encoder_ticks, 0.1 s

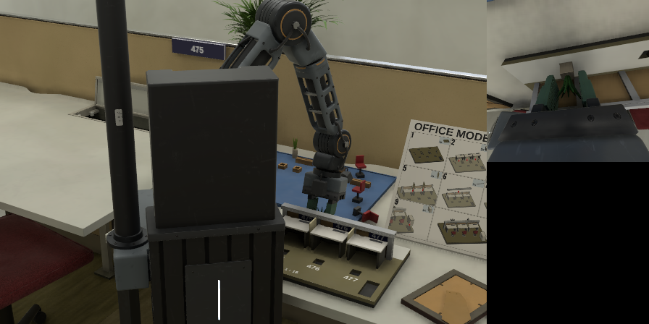R joints 73 33 127 -17 34 161, 119 -301 59, -22 18 -96, -64 -77 0, 36. Torso joints 489. Base. Camera -1267 137 812, 91 -16 -39, -17 -99 0
2883,2427,3494,1860,2437,3882,36,489,0,0,2048

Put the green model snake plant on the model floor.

2878,2358,3498,1885,2501,3857,36,489,0,0,2048
